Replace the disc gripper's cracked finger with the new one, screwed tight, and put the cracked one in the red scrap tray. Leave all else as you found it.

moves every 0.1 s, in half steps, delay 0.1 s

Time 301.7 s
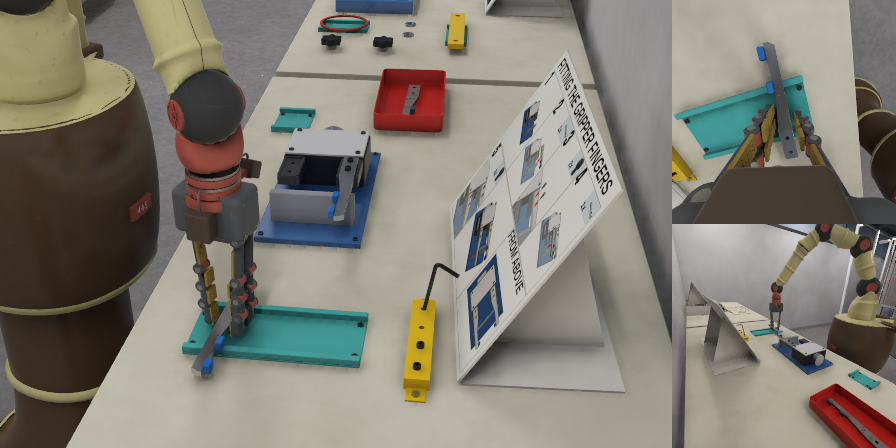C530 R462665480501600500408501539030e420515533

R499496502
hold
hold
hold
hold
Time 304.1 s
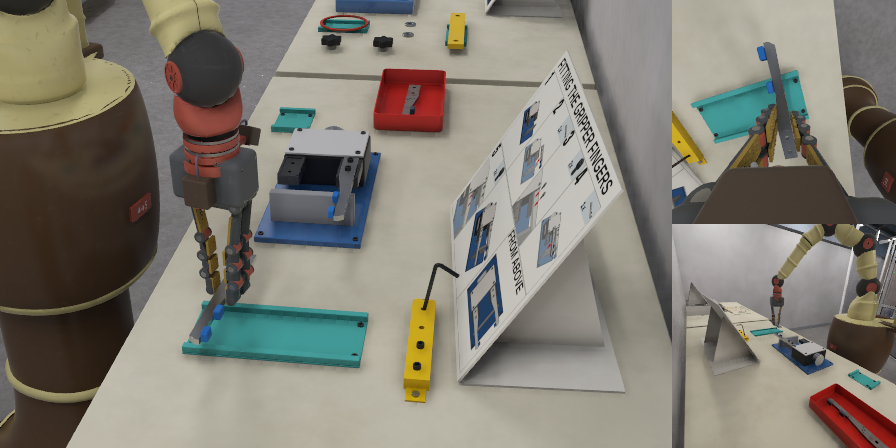C530 R462655482501600500408501539021e417508539

R513454591
R517468602502498501500
R519478600
R520484596503496500500
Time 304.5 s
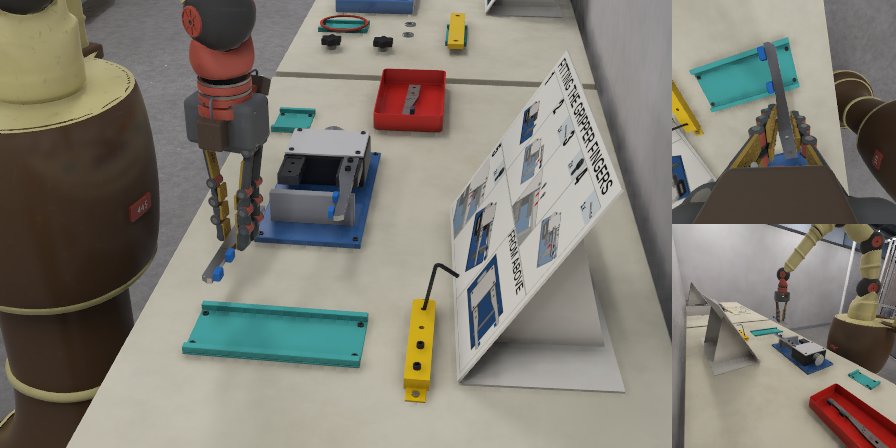C530 R465644501500600499407501538021e414499552

R521488595501496498500
R522490596501496498500
R521492597
R521494597503496500500
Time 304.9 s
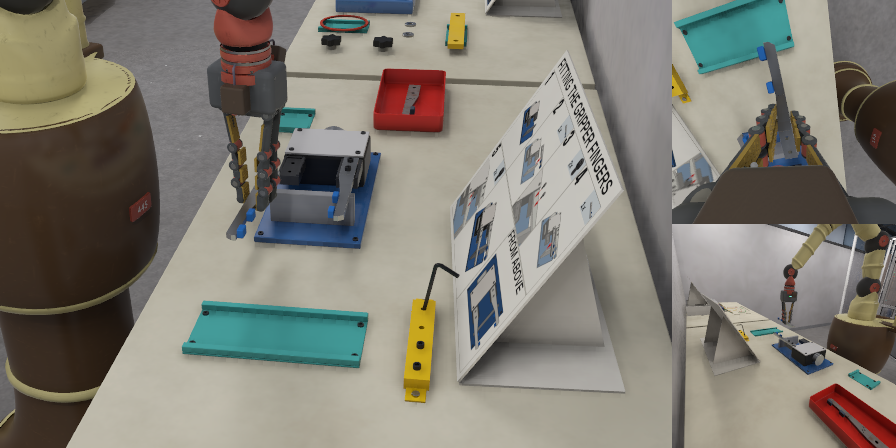C530 R470642521500600499406501535021e413495563

R521496597
R524498594501496498500
R517510581
R512520564
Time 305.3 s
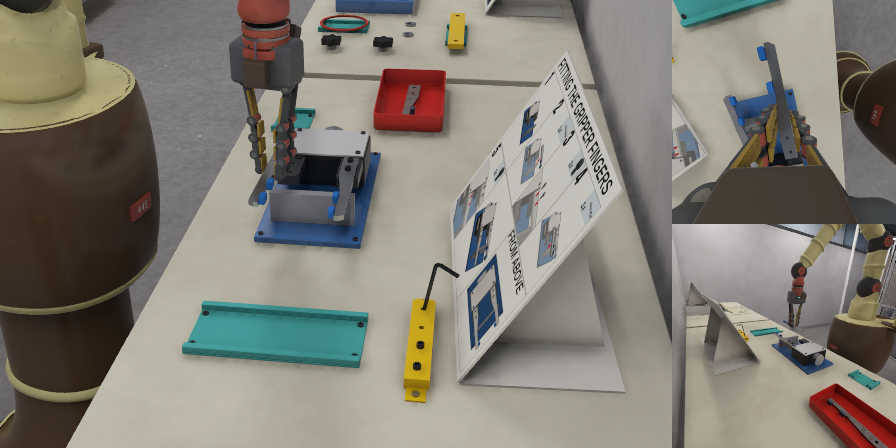C530 R474642542500600499406501533021e413493573

R507522545503500500500
R504518529
R501514514
R499512504
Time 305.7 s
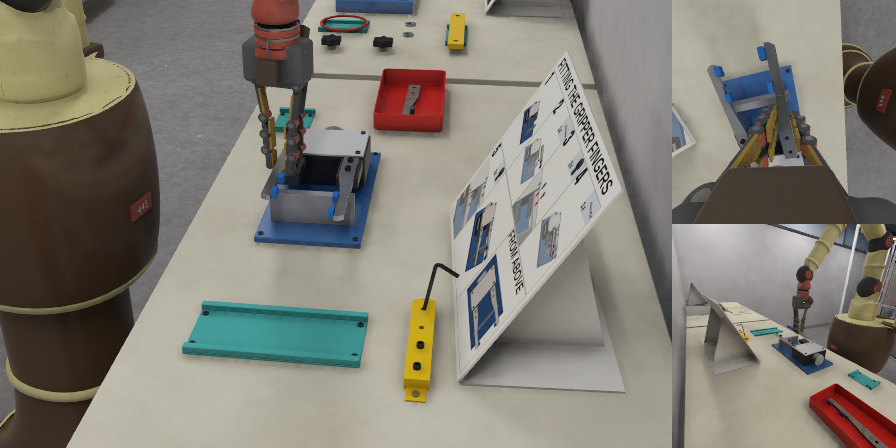C530 R477647553500600500405500532021e417495576

R498510499
R497510497
R497508497
R497506497
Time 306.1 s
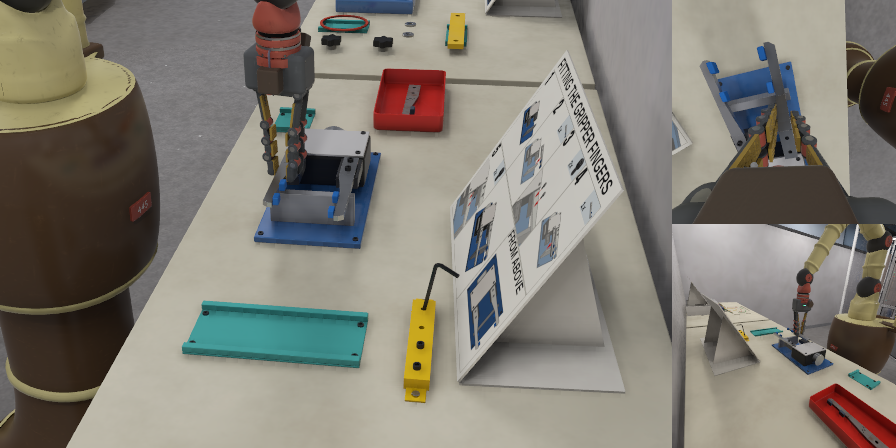C530 R477650553500600500405500532021e419496575

R498502499
R497500500
hold
hold
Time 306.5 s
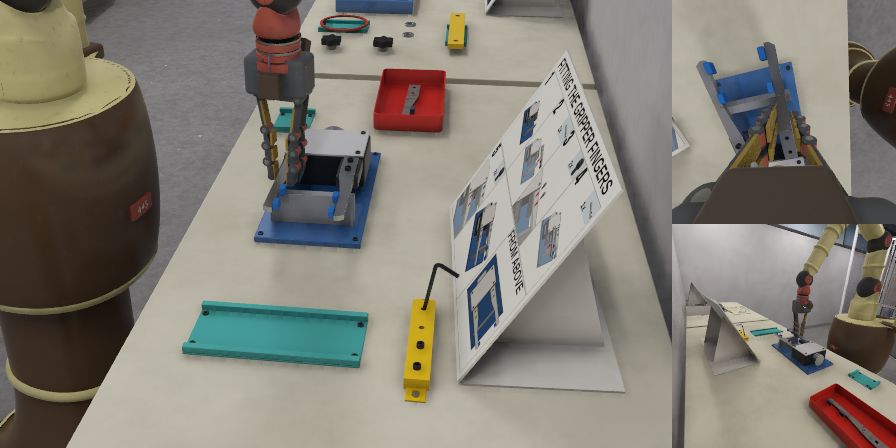C530 R477651553500600500405500532021e420497575

hold
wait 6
R497496495
hold
hold
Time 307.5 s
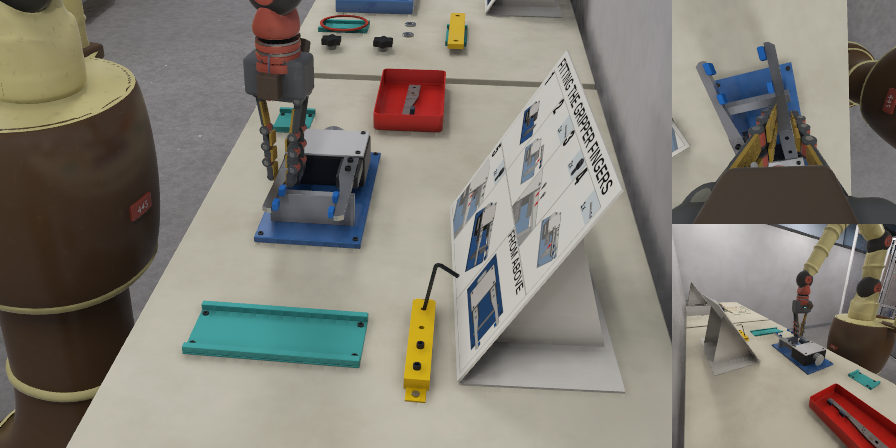C530 R477652553500600500405500532021e420497574

hold
R497496500
hold
R497498500
R496498499
R494498501
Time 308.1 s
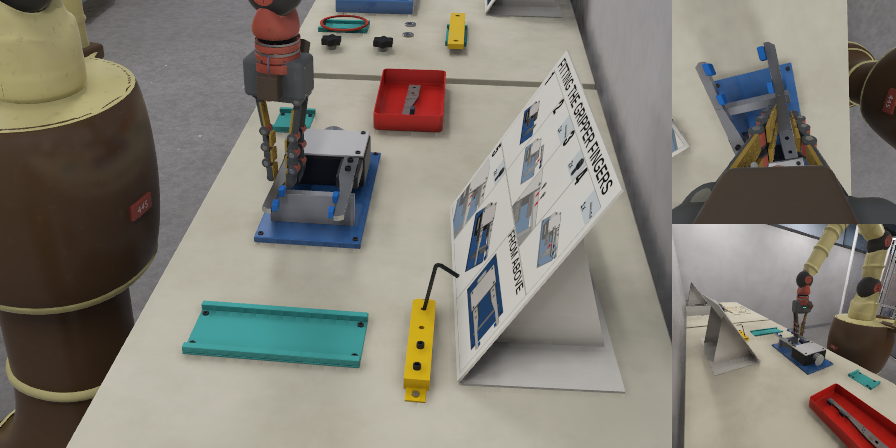C530 R477652553500600500405500532021e420497574

R494498501
R497498500500498500500
hold
hold
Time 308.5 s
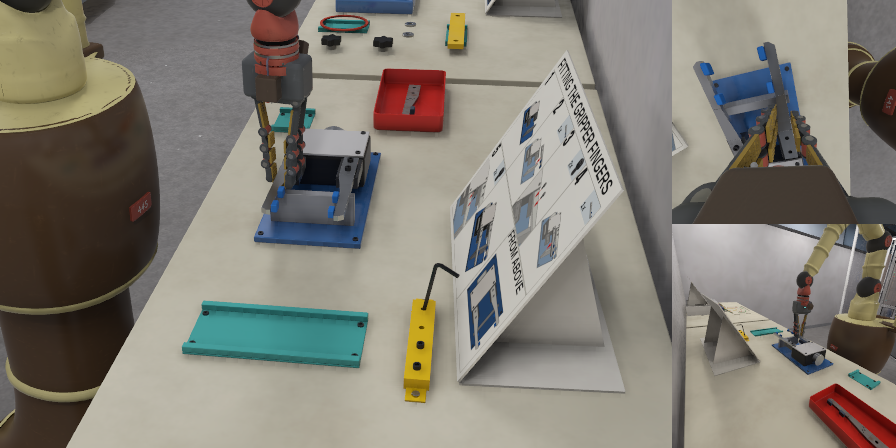C530 R476652553500600500405500532021e420497574

hold
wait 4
R499496502
hold
hold
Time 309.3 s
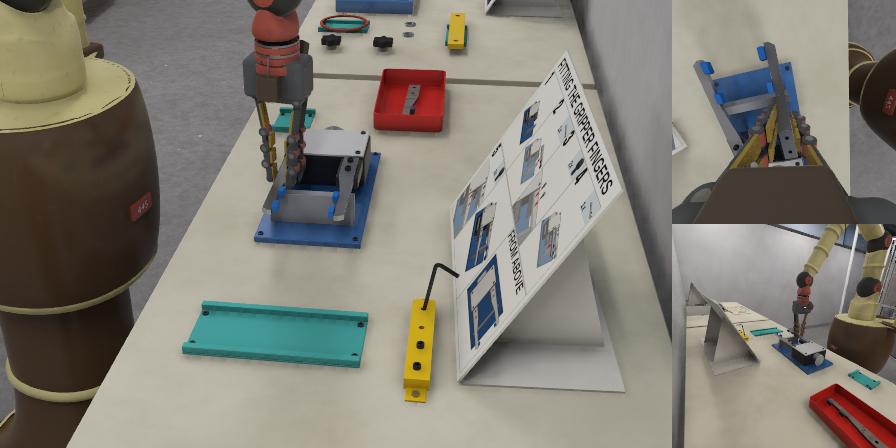C530 R476652553500600500405500532021e420497574

R497496500
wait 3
R497498500
hold
hold
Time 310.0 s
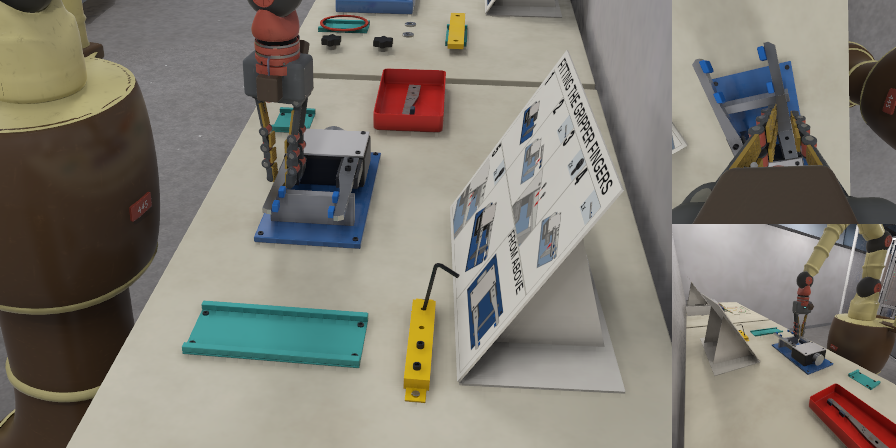C530 R476652554500600500405500532021e420497574

R497498497
hold
hold
R498498499
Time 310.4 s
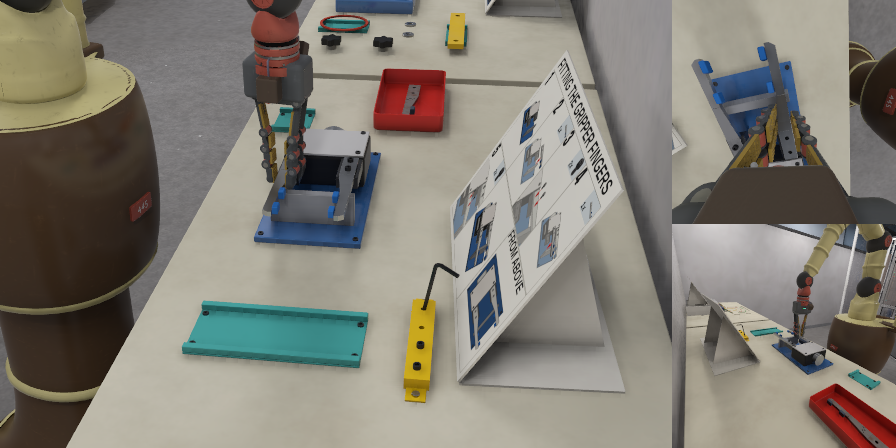C530 R476653554500600500405500532021e420497574

hold
R498500499
hold
R498496499
hold
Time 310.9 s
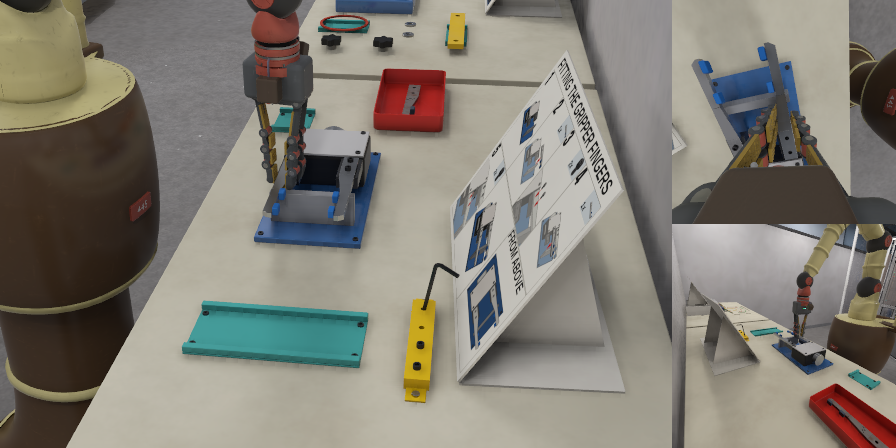C530 R476653554500600500405500531021e421498574

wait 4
R496496499
hold
hold
hold
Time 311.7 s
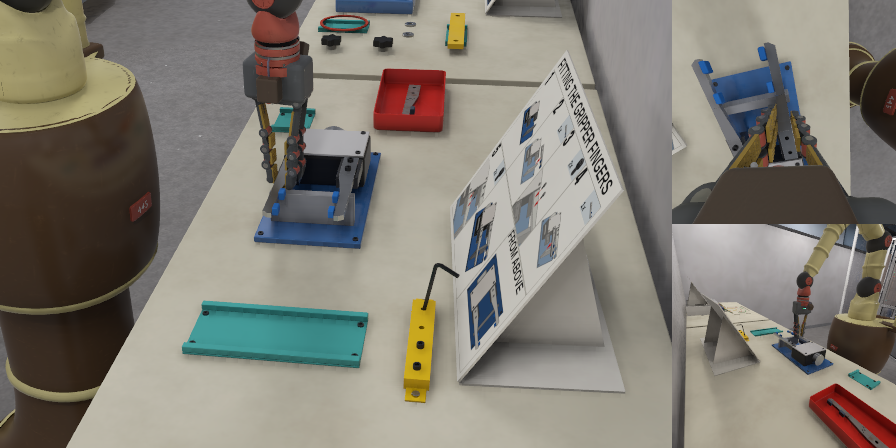C530 R476653553500600500405500532021e420498574

R497498500497500500500
hold
hold
hold
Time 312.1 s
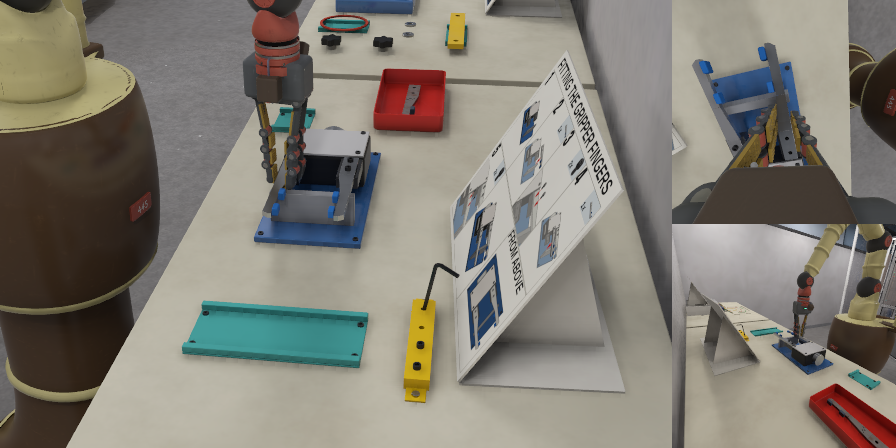C530 R476653554500600499405501532021e420497575

hold
R497498497
hold
R498498499499500502500
hold
R497498500
hold
